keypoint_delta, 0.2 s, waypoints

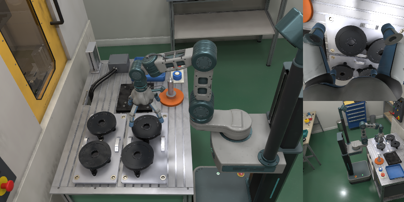R -124 1017 954, 1 100 0, -64 0 -77, 160, tips 0 -103 151, 102 0 151, 0 102 151, -102 0 151. Base. Camera 1203, -6 70 71, 100 9 0

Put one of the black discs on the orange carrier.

R499531509511499489485499513t500505503i493500503m500493503r507500503 B500500500
